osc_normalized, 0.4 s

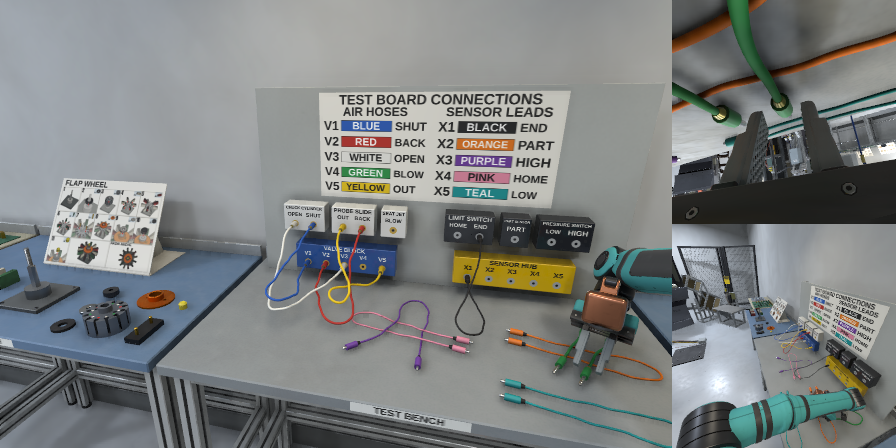R 608 65 26, -60 43 -67, -58 -82 0, 29. Base. Camera -131 469 563, 94 14 -33, 14 -99 -1

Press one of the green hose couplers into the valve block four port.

[-0.012, 0.012, -0.035, 0.000, 0.000, 0.000, 0.47, 0.000, 0.000, 0.000]
